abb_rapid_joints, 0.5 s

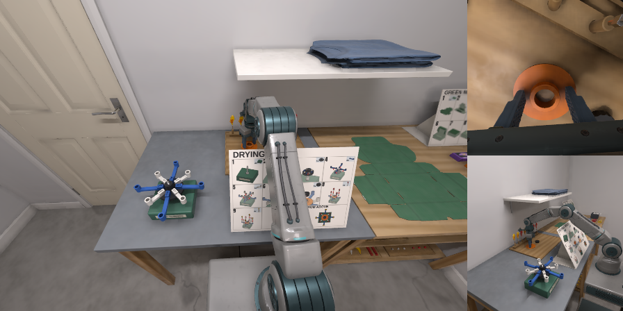R joints -3 50 -2 65 2 64 -28, 708 24 25, 0 0 -100, 49 -87 0, 57. Torso joints 460. Base. Camera 6 146 616, 72 -4 -69, -5 -100 0
MoveAbsJ [-3.2,50.1,-2.1,65.5,1.7,64.2,-28.1], vmax, fine, tool0;
g_MoveTo 56.9;
Set_torso [460.3];
Set_base [0.0,0.0,0.0];

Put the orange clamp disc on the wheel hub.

MoveAbsJ [-3.2,49.8,-2.1,65.2,1.6,64.8,-28.1], vmax, fine, tool0;
g_MoveTo 32.9;
Set_base [-0.1,0.1,0.0];
